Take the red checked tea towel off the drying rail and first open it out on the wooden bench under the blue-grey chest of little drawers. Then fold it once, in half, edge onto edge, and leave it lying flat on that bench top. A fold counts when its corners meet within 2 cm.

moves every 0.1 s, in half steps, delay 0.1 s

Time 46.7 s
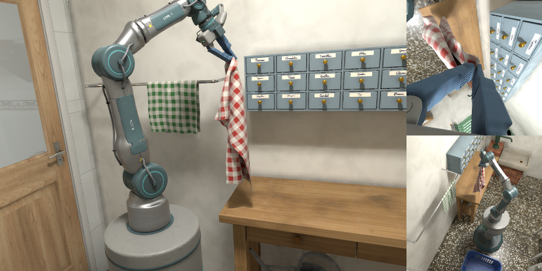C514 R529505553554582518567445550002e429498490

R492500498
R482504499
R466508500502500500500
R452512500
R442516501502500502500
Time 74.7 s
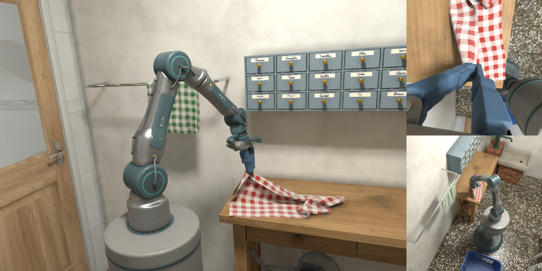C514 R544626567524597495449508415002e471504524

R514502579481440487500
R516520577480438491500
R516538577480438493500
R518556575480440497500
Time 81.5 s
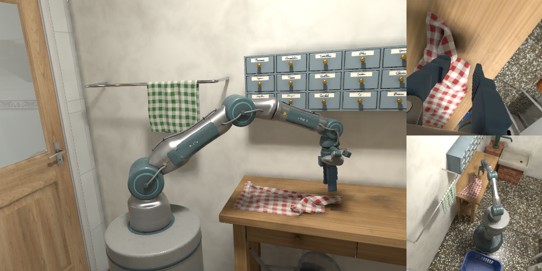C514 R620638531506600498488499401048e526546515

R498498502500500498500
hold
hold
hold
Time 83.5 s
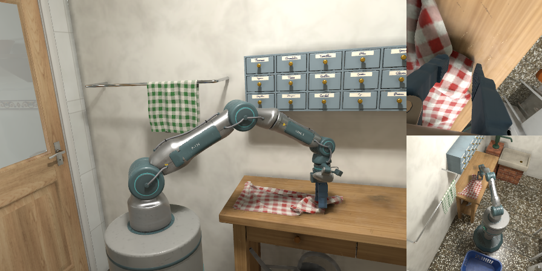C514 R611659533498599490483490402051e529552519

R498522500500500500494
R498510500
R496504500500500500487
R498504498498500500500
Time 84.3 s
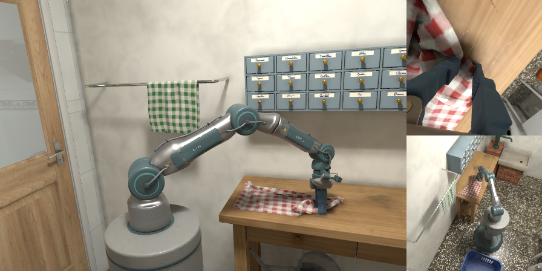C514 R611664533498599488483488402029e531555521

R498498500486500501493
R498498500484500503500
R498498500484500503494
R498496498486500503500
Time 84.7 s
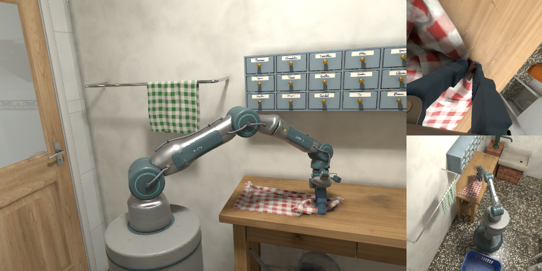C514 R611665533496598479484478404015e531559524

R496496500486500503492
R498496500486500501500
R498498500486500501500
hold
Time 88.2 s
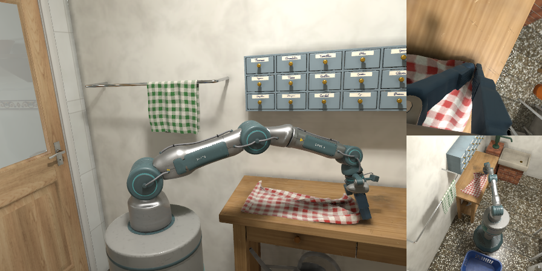C514 R646660510526596487476494403002e538569509

hold
hold
R496498500
R496498500
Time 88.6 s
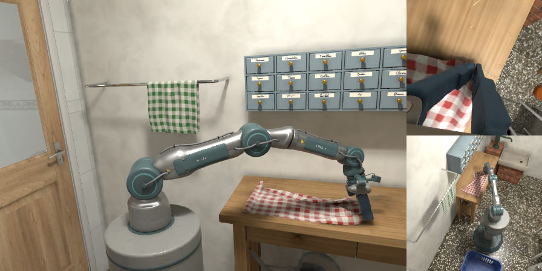C514 R647660509526596487476494403002e539572508

R496498500500500500510
R496496500500500500506
hold
hold
R496498502500500500513
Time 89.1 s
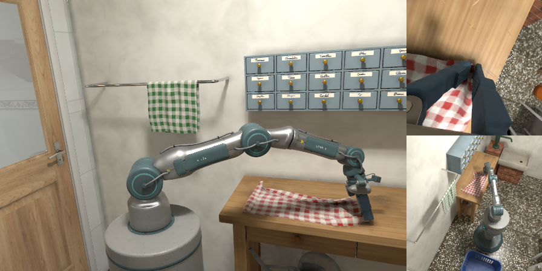C514 R647660509526596487476494403007e539572508

hold
hold
hold
R496496500500500500507
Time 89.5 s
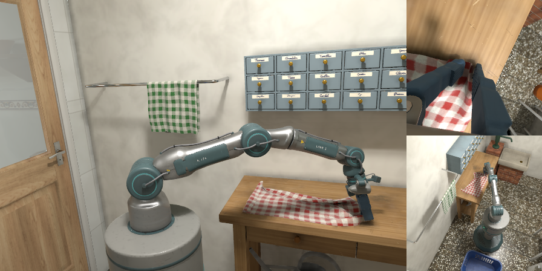C514 R647660509526596487476494403020e539572508

hold
hold
hold
R496494498
R496482496
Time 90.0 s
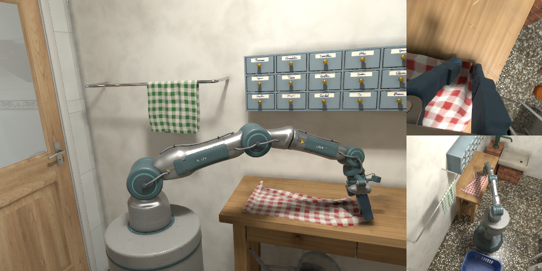C514 R647660509526596487476494403027e539572508

R490466494500504500500
R480452499504516500500
R468448510508532502500
R457454524514550503500
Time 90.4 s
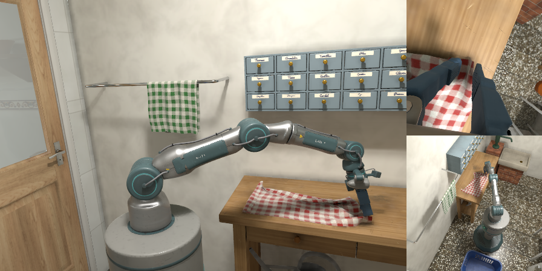C514 R645653509525596487468496405027e537567508

R452464536516564503497
R448466541516568503500
R448468541518568505496
R448466541518568505500
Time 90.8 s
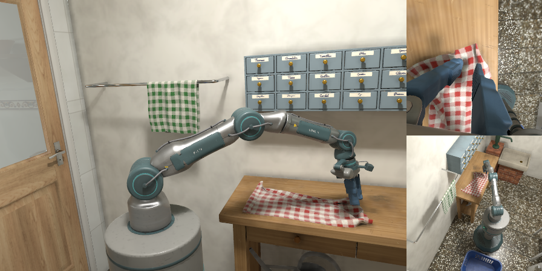C514 R635646516517598488430504429023e533557511

R450468541518570505500
R448468543518570505500
R450468543518568503497
R452468540518562503500
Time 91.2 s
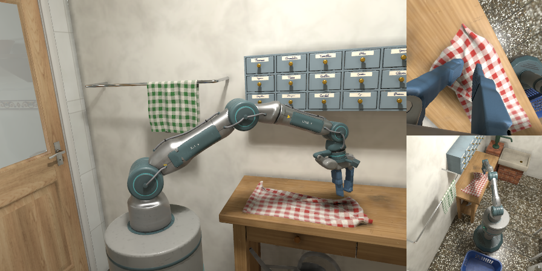C514 R625639525510599494404508474021e529549513

R460472534516554503500
R471480523510540504500
R483488513506524504500
R490494506504510502500
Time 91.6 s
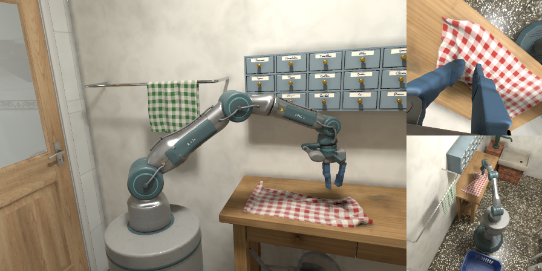C514 R618635531507600500401507509020e524541514

hold
hold
R492508508500500500497
R487524519502502498490
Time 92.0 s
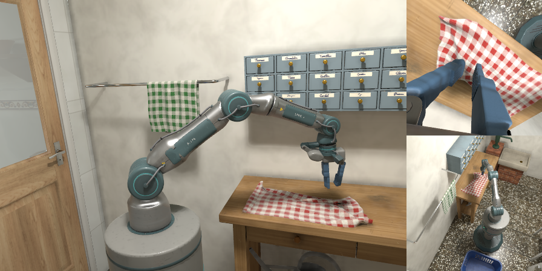C514 R617634531507600501401507512020e523541514

R478548537504506496500
R470564552506508494496
R465578562506508494500
R465580560506508494495
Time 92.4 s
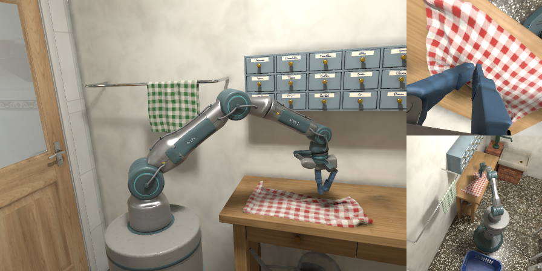C514 R613646540510599504402509517002e522540517

R474574543504506496500
R485560529504504496500
R502538532504502496500
R514516547504500494500
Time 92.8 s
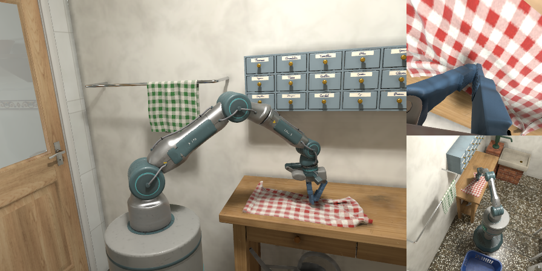C514 R608661549513599506403512521000e523543522

R525500561504498494500
R525498563504500494500
R527496565504500492500
R527496565504500490500
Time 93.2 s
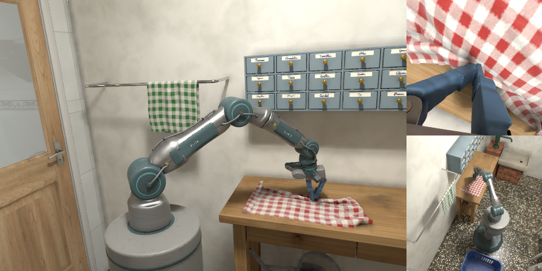C514 R614662561517598508403515521000e525549528

R527494565504500492500
R525496565504500492500
R525496565504500492500
R525496565504500492500
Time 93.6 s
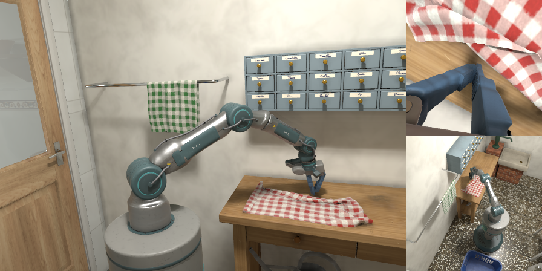C514 R620662576523597510404520521000e526556535

R527494565506500492500
R525488557504500492510
R511462523504500494509
R495438486502500496524
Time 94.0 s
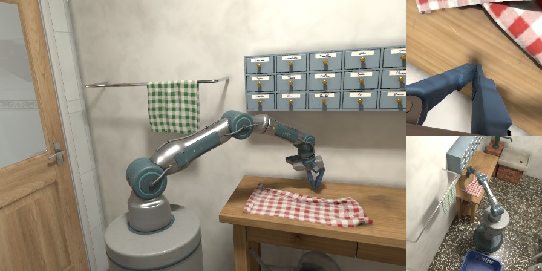C514 R625661588527596511405524522007e527564541

R483430445
R474446423500500500521
R479464433
R486478457
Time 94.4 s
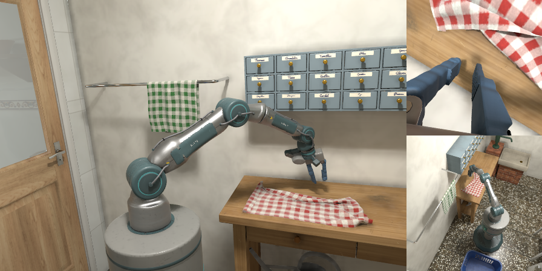C514 R622649577529595512406526522030e523551535

R493490480
hold
R498496498500500500500
hold
R496498496500500500497
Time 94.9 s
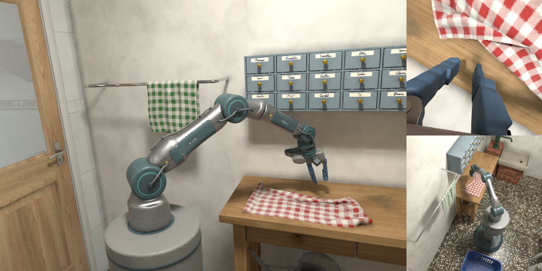C514 R621647574528595512406525522030e522546532

R489502489500500502500
R481508477498500504488
R464518456496500508500
R449528438495500512491
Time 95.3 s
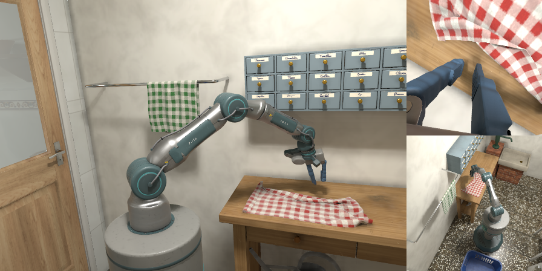C514 R619648571527596512405524522016e521545531

R436534423493500516500
R434540419493500516494
R447542437495500514500
R466544462496500510500
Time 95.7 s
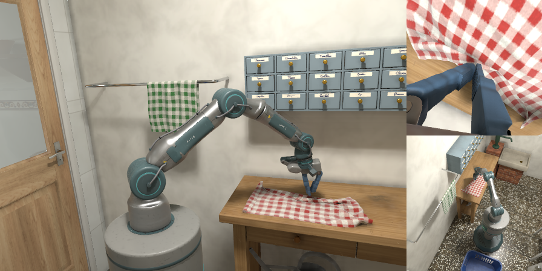C514 R607655557518598508403516521000e520540526

R490536496
R509522528500500500500
R522506549500500496500
R525498557502500494500
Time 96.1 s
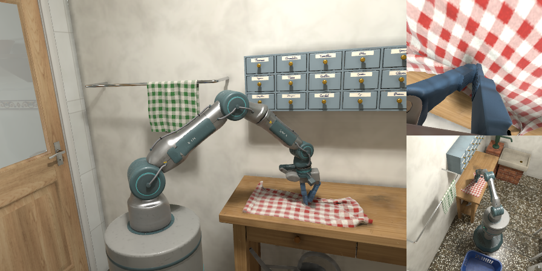C514 R604663554514599507403512521000e522543526

R527496559504500492500
R529496559504500492500
R529496559502500494500
R529496559504500494500
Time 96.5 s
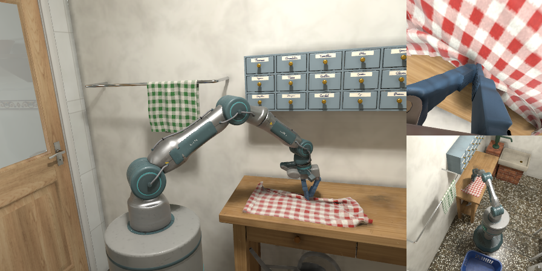C514 R610663567518598508404516521000e523549532

R529496559504500494500
R529496559504500494500
R527496559504500492500
R527492555504500492500
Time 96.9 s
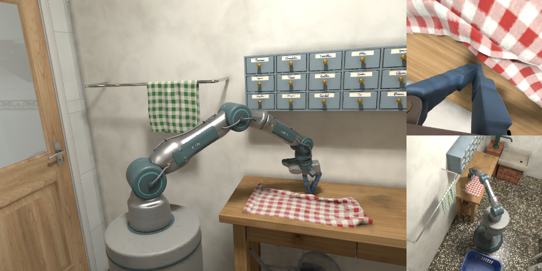C514 R617663580521597509404519521000e525557538

R518470545
R505448528502500498515
R470438491
R436444457500500502526
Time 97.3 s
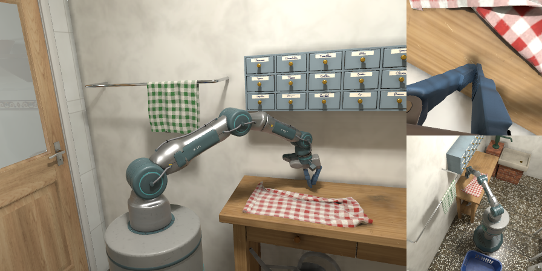C514 R621658589524596510405522522000e525561542

R423450440
R429460445498500504504
R448472459
R469482474
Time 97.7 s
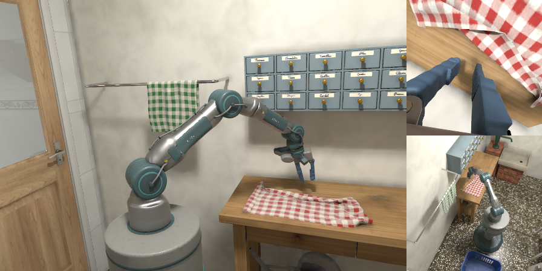C514 R607648580524597510405521522030e516540536

R485492487
hold
hold
hold
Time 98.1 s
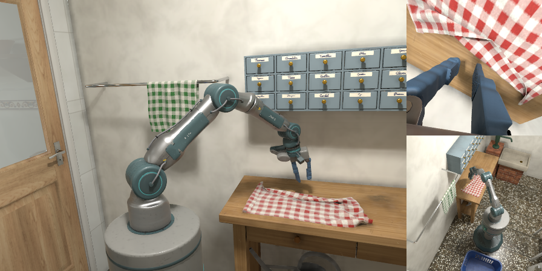C514 R603646577523597510405520522030e513536534

hold
hold
R500496496
hold
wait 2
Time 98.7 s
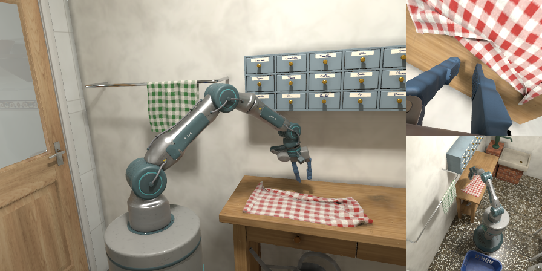C514 R603646576523597510404520522030e513536534

R495504488498502504496
R491514472496504508485
R481528449493510516500
R474540429491516522485
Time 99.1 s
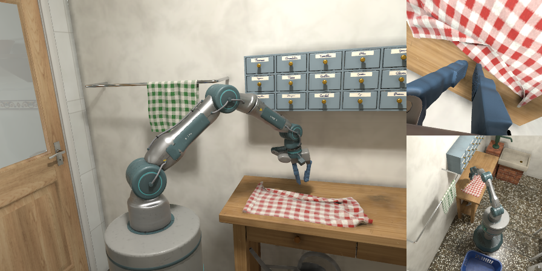C514 R602648573519598507404517523015e514537533

R470550417489520527500
R470554417487520527500
R479550445491514518500
R491544480494506508500
